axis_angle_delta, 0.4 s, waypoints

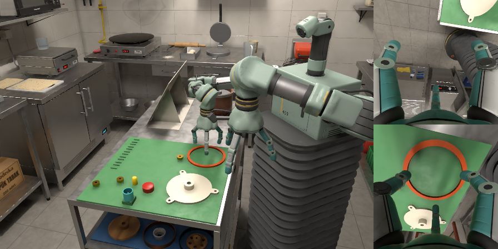R 390 -196 73, 0 0 -100, -53 85 0, 107, tips 0 -62 147, 53 31 146, -53 31 147. L 490 237 303, 0 0 -100, 0 -100 0, 142, tips 0 82 147, 71 -41 147, -71 -41 147. Base. Camera 905 842 779, -33 -82 -46, -92 39 -3

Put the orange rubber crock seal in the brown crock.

right position: 0.2 -0.1 -4.8; rotation: 0.92 0.39 0.00 0.5; gripper: 10.8; thumb: 0.0 0.0 0.0; index: 0.0 0.0 0.0; middle: 0.0 0.0 0.0
left position: 0.0 0.0 0.0
base: 0.0 0.0 0.0
